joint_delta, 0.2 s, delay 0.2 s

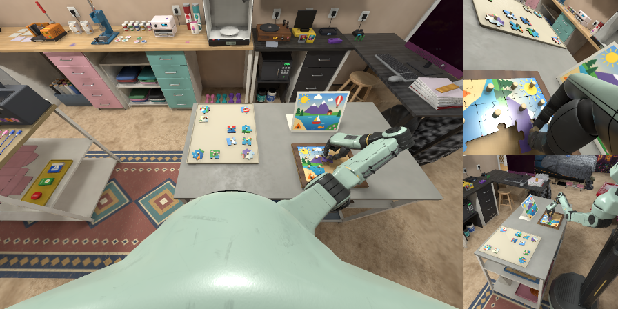R joints 58 52 51 37 -105 -89, 521 -504 56, -1 0 -100, 77 64 -1, 1, tips 22 40 148, 22 66 150, 8 54 76, -14 52 68. Torso joints 555. Base. Head 0 57. Camera 100 -18 723, 54 1 -84, 0 -100 -1

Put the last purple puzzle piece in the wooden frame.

R500499496499505498499t500505499i501495498m500500501r500500501 B500500500
